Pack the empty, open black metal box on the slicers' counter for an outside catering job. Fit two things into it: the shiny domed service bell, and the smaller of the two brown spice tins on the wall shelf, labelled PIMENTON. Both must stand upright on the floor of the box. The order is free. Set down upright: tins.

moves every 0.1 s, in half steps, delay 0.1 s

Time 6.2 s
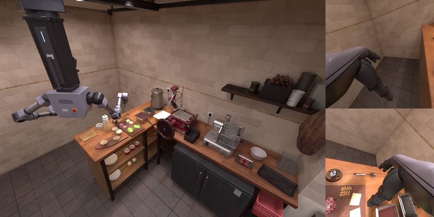C530 R365748677500600500461500592096t515491624i526602625m505603625r484602622l461600604e364728581 L202753627537590524508523403096t515512623i526395624m505394625r484394622l460398603e167697514

R421586486500470500500 L573462493517492466500
R420586484500470500500 L568462490515492466500
R421584486500472500500 L560460491515492466500
R421586486500472500500 L553456490515490466500
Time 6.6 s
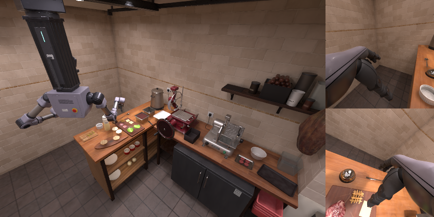C530 R348766674500600500442500582096t515491624i526602625m505603625r484602622l461600604e351732578 L218744626555575536519530407096t515512623i526395624m505394625r484394622l460398603e180708505

R421586486500470500500 L548456488513490465500
R425582485500472500500 L544456487511488467500
R436568488501476502500 L538456487511488467500
R453552491500482500500 L533458486511488467500
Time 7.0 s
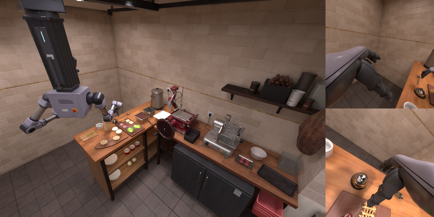C530 R332783671500600500427500569096t515491624i526602625m505603625r484602622l461600604e342732578 L228734624567557547535532412096t515512623i526395624m505394625r484394622l460398603e194714498

R474526495500490500500 L522464489508490472500
R489508499 L514474492507492481500
R500500500 L507486496
L502496499501498496500
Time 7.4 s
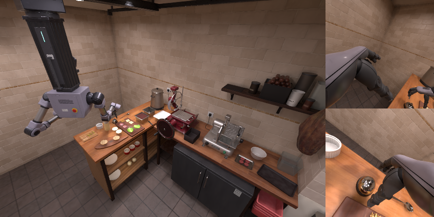C530 R328788671500600500423500564096t515491624i526602625m505603625r484602622l461600604e340731578 L233727622572542555546531417096t515512623i526395624m505394625r484394622l460398603e203717494

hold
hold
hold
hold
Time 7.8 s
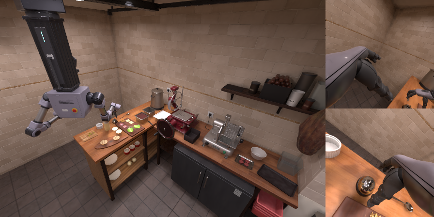C530 R328788671500600500423500564096t515491624i526602625m505603625r484602622l461600604e340731578 L233727622572541555547530417096t515512623i526395624m505394625r484394622l460398603e204717494

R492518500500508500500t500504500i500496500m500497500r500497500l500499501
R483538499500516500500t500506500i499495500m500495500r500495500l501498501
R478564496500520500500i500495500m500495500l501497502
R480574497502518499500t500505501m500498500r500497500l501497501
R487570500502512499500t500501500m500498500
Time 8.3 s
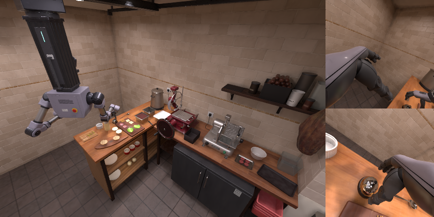C530 R325797670500600499430500572085t515497624i525596626m505598625r485598622l461596606e336731577 L233727622572541555547530417096t515512623i526395624m505394625r484394622l460398603e204717494

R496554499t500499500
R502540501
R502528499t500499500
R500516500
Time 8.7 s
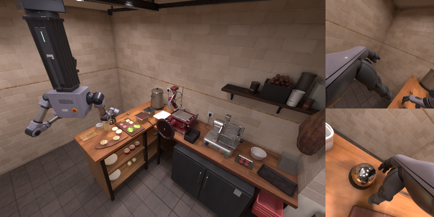C530 R324808670500600500433500574084t515497624i525596626m505596625r485597622l462595606e336730580 L233727622572541555547530417096t515512623i526395624m505394625r484394622l460398603e204717494

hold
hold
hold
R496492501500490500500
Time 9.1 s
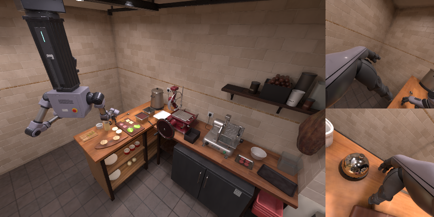C530 R324809670500600500433500574084t515497625i525596626m505596625r485597622l462595606e337730580 L233727622572541555547530417096t515512623i526395624m505394625r484394622l460398603e203717494

R494482500500480500500
R492470502500470500500
R492466500498464501500t500498500i500502500m500502500r500502500l500502500
R490460501501460502500t500495500i501505500m500505500r500505500l499504499
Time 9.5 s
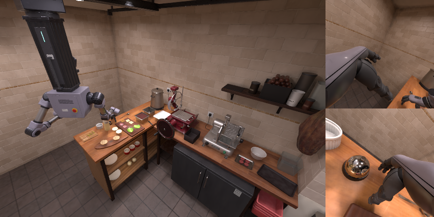C530 R323805670500600500422500563084t515497625i525596626m505596625r485597622l462595606e337729581 L233727622572541555547530417096t515512623i526395624m505394625r484394622l460398603e203717494

R489462499500460500500
R486466494498460501500
R483470492498462501500
R478476483498462501500
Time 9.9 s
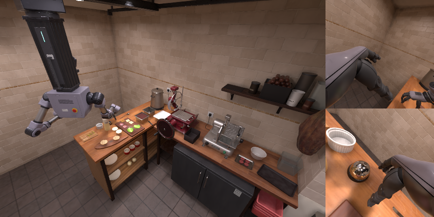C530 R320797669500600500407500536094t515492624i525601625m505601625r484601622l461597606e338727587 L233727622572541555547530417096t515512623i526395624m505394625r484394622l460398603e203717494

R472482475500460500500
R463490465500460500500
R461498459498462501500
R460520458498464501500
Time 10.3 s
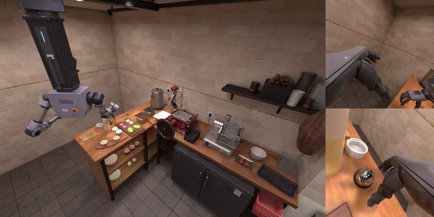C530 R313794663500600501400500508094t515492624i525601626m505601625r484601622l461597606e334726587 L233727622572541555547530417096t515512623i526395624m505394625r484394622l460398603e203717494

R463542461498468501500
R478556475500482500500
R491558492
R502548499500500500500
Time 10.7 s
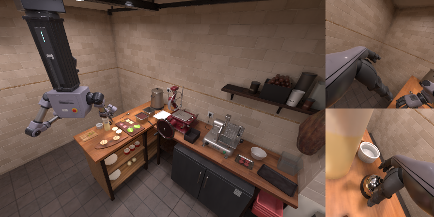C530 R308805658500600500400500493094t515492624i525601626m505601625r484601622l461597606e332724590 L233727622572541555547530417096t515512623i526395624m505394625r484394622l460398603e204717494

R502536501
R500520500
hold
hold
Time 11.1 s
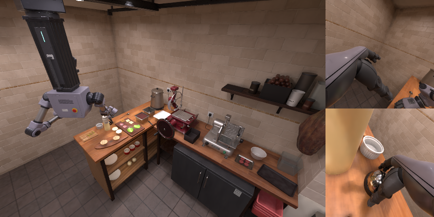C530 R308809658500600500400500494094t515492624i525601626m505601625r484601622l461597606e332721594 L233727622572541555547530417096t515512623i526395624m505394625r484394622l460398603e204717494

hold
Rt500503500i500497500m500497500r500497500l501497502
Rt500506500i499493500m500493500r501493500l501494503
Rt500509500i499491500m500490500r501490500l502491503
Rt500510500i499490500m500489500r501489500l502491502
Rt500511500i499490500m500489500r501490500l502491501
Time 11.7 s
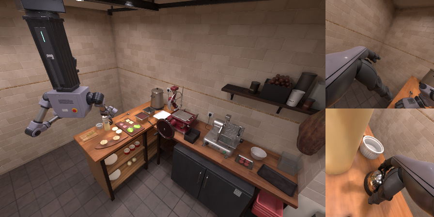C530 R308809658500600500400500494078t515500625i525592626m505593625r485593622l463588609e332721594 L233727622572541555547530417096t515512623i526395624m505394625r484394622l460398603e203717494

Rt500511500i499489500m500501500r501490500l501493499
Rt500503500i500499500m500499500r500497500l500501499
Rt500506500i500499500m500498500
Rt500507500i500498500m500496500r500501500
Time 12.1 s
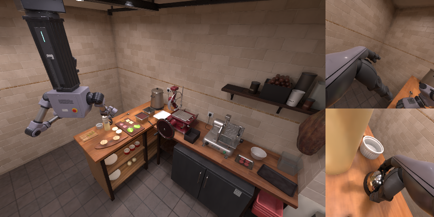C530 R308809658500600500400500494069t515505624i524588625m505590625r486584622l464583609e332721593 L233727622572541555547530417096t515512623i526395624m505394625r484394622l460398603e203717494

Ri500496500r500499500l500500499
Rt500507500r500498500l500499500
Rl500499500
hold
Rt500504500i500498500m500498500
Rt500500501i500501500m500500501r500501500
Rt500499500m500501500l500501500
Ri500501500m500501500r500502500l500502500
Rt500499500i500501500m500501500r500502500
Rt500499500i500502500m500502500r500502500l500502500
Rt500498500r500502500
R499498498t500499500
Rt500503500i500496500m500496500r500496500l501496500
Rt500507500i499492500m500493500
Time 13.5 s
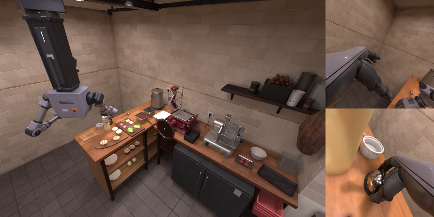C530 R308809657500600500400500494075t515502624i524591625m505593626r486586622l464586610e332722593 L233727622572541555547530417096t515512623i526395624m505394625r484394622l460398603e203717494

Rt500510500i499490500m500490500r500495500l501496500
Rt500501500i500499500m500500499r500501500l500501500
Rt500507500i500498500m500500499
Rt501508500
Rt501509500i500496500m500498500r500499500l500499500
Ri500495500m500497500
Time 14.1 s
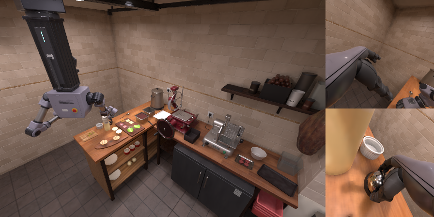C530 R308809657500600500400500494068t515505624i524587625m505589625r486582622l465582610e332722593 L233727622572541555547530417096t515512623i526395624m505394625r484394622l460398603e203717494

Rm500496500
hold
Rt500508500m500497500
R500490500
R500472500
R498450501
R498432501t501510500i500494500m500496500r500499500l500499500
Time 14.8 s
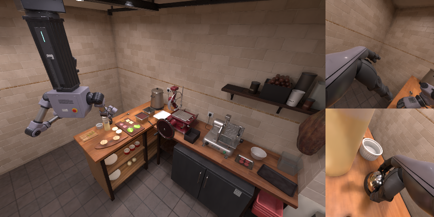C530 R308804657500600500400500494068t515505624i524587625m505589625r486582622l465582610e332724589 L233727622572541555547530417096t515512623i526395624m505394625r484394622l460398603e203717494

R502414501500502500500t501511500i500493500
R509396502500506500500t501513500i499492500m500495500
R521392500498514501500
R535398500498526501500t501515500i499491500
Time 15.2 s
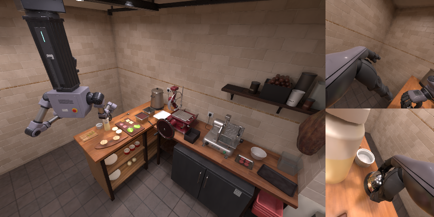C530 R309784657499600501400499498067t515506624i524586625m505589625r486582622l465581610e330728582 L233727622572541555547530417096t515512623i526395624m505394625r484394622l460398603e203717494

R550412500498536499500t501516500m500494500
R554430501498538499500t501518499i499490499m500494499r500499500
R554440501500540500500
R555448502500540500500t501520498i499489499m500493499
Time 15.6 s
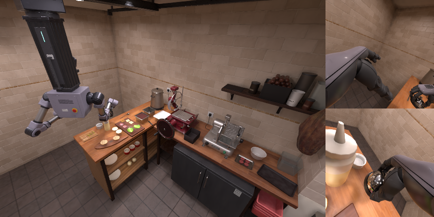C530 R320769657500600500403500524066t515506625i524586625m505589625r486582622l465581610e335731576 L233727622572541555546530417096t515512623i526395624m505394625r484394622l460398603e203717494

R554452501500540500500t501521498r500497500
R555454502500540500500t501522498i499488499
R552454501500540500500
R552454499498538501500t502524497i499486499m500492499r500497499
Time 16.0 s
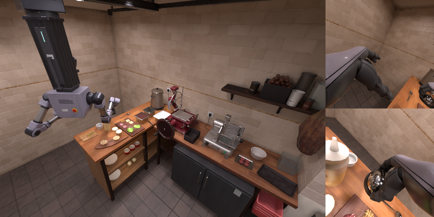C530 R331759658500600500414500551066t514506624i524586625m505589625r486581622l465581610e343734572 L233727622572541555546530417096t515512623i526395624m505394625r484394622l460398603e203717494

R554452501500540500500
R554452501500540500500
R552454501500540500500
R554454501500540500500
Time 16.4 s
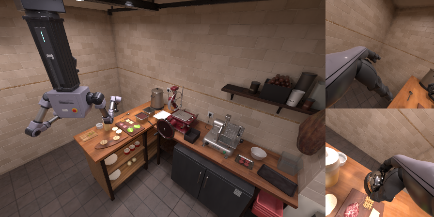C530 R342749658500600500432500573066t515507624i524586625m505588625r486581621l465581610e351735569 L233727622572541555547530417096t515512623i526395624m505394625r484394622l460398603e203717494

R554454501499540498500
R554454501499540498500
R548458500500536500500
R538466501500528500500
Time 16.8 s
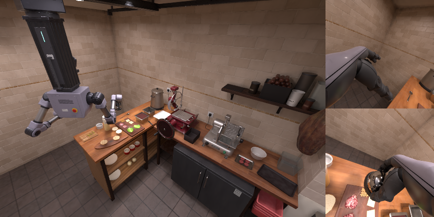C530 R353740658500600500454500589066t515507624i524586625m505588625r486581621l465581610e359734569 L233727622572541555547530417096t515512623i526395624m505394625r484394622l460398603e203717494

R525478501500518500500
R511490501 L500500500
hold
hold
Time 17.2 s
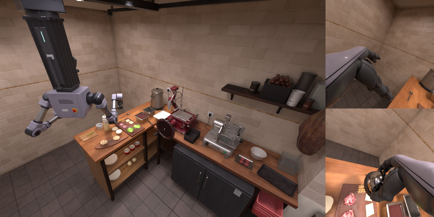C530 R356737658500600500461500592066t515507624i524586625m505588625r486581621l465581610e362733569 L233727622572541555547530417096t515512623i526395624m505394625r484394622l460398603e204717494

hold
B500499499
B501495498
B502489495
B503482493
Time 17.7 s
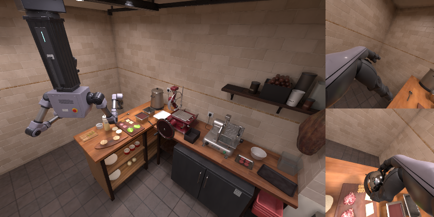C530 R358738658500600500462500592066t515507624i524586625m505588625r486581621l465581610e364733569 L235727623573541555546530417096t515512623i526395624m505394625r484394622l460398603e205717495

B503475490
B504469488
B505464486
B506459483
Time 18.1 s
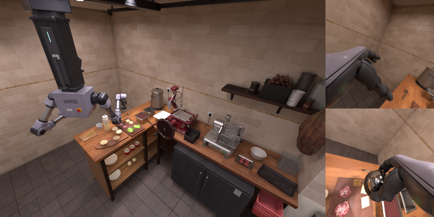C530 R374738657500600500465500594066t515507624i524586625m505588625r486581621l465581610e376733568 L250727626574541553543530415096t515512623i526395624m505394625r484394622l460398603e216717499

B507453481
B507449479
B508444478
B508439475
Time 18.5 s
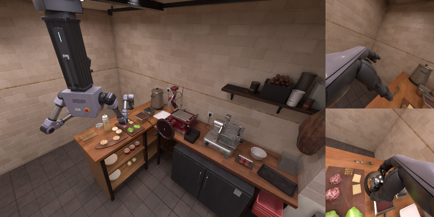C530 R402738655500600500470500596066t515507624i524586625m505588625r486581621l465581610e399733566 L275727631577541548538530413096t515512623i526395624m505394625r484394622l460398603e234717507

B509435474
B509433473
B509430472
B509426470
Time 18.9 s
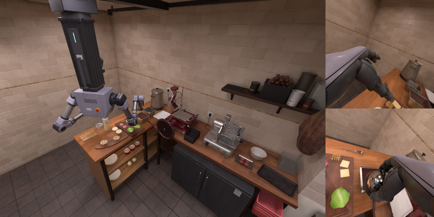C530 R433738651500600500477500597066t515507624i524586625m505588625r486581621l465581610e421733563 L306727636580541543532530410096t515512623i526395624m505394625r484394622l460398603e253717513

B509425469
B510423469
B510422468
B510421468
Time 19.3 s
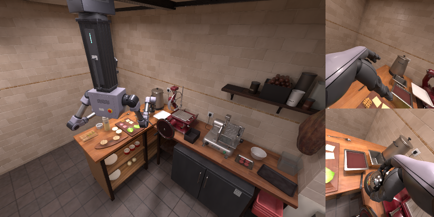C530 R479737640500600500486500599066t515507624i524586625m505588625r486581621l465581610e462733553 L351727638584541535523530408096t515512623i526395624m505394625r484394622l460398603e289717521

B510421468
B510422469
B510425470
B510426470
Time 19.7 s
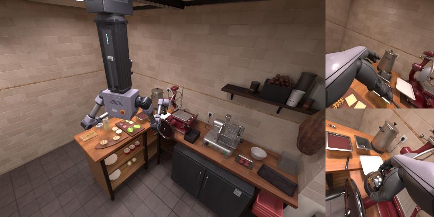C530 R520738627500600500495500600066t515507624i524586625m505588625r486581621l465581610e495733542 L392727636587541527515530406096t515512623i526395624m505394625r484394622l460398603e321717526

B510429471
Rt503524498r500497500 B509430471
B509434473
B508438475
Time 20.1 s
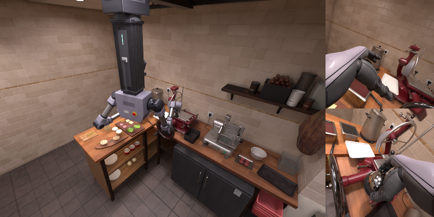C530 R556737612500600500504500600066t515506624i524586625m505588625r486581621l465581610e524733529 L429727631589541520507530405096t515512623i526395624m505394625r484394622l460398603e349717527

B508441476
B507445478
B507450480
R498500501 B507454481
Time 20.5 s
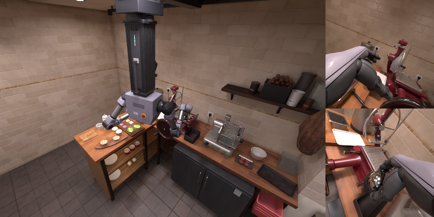C530 R580737600500600500509500600066t516506624i524586625m505588625r486581621l465581610e541733520 L455727626590541515502530405096t515512623i526395624m505394625r484394622l460398603e366717527

B506459483
B505465486
B504472489
Rt501524498i499487500r500498500 B503478491
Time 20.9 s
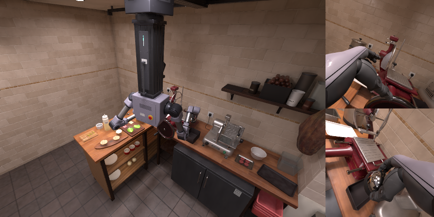C530 R600738588500600500514500599066t516506624i524586625m505588625r486581621l465581610e560733509 L476727621591541510497530405096t515512623i526395624m505394625r484394622l460398603e385717526

B502484493
B502490496
hold
hold
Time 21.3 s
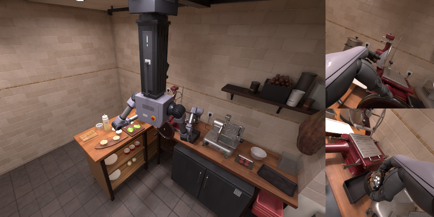C530 R606738585500600500515500599066t515507624i524586626m505588625r486581622l465581610e564733507 L482727619591541509496530405096t515512623i526395624m505394625r484394622l460398603e390717525

hold
hold
hold
R502528501500494500500
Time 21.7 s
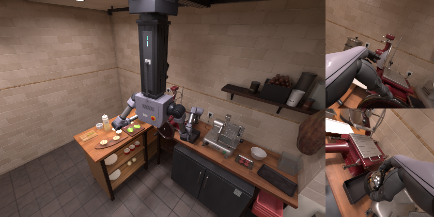C530 R605738585500600500515500599066t515507624i524586626m505588625r486581622l465581610e564733507 L482727619591541509496530405096t515512623i526395624m505394625r484394622l460398603e390717525

R504558501500488500500
R504590501500484500500
R505604503500480500500t500524498i500486499r500497500
R507614502500478500500
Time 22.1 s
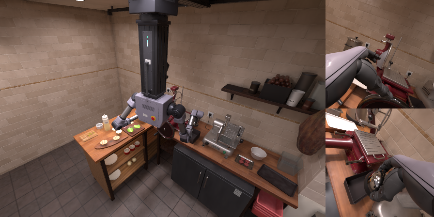C530 R606753585500600500505500600066t515507624i524586626m505588625r486581622l465581610e563734502 L482727619591541509496530405096t515512623i526395624m505394625r484394622l460398603e390717525

R509618502500478500500
R509616502502478499500
R507612502502478499500
R507592502499482498500
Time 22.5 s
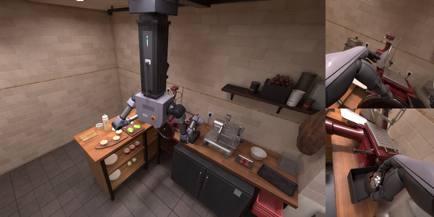C530 R608778586499600500489500599066t514506624i524585625m505588625r486581622l465581610e563735500 L482727619591541509496530405096t515512623i526395624m505394625r484394622l460398603e390717525

R505566503499486498500
R503536503
hold
Rt503525498i500487499
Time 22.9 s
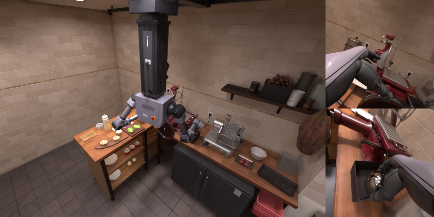C530 R609787586500600500482500598066t514506624i524585625m505588625r486581622l465581610e563734502 L482727619591541509496530405096t515512623i526395624m505394625r484394622l460398603e390717525

hold
R499502502
R488514516496500493500
R478532532490502486500
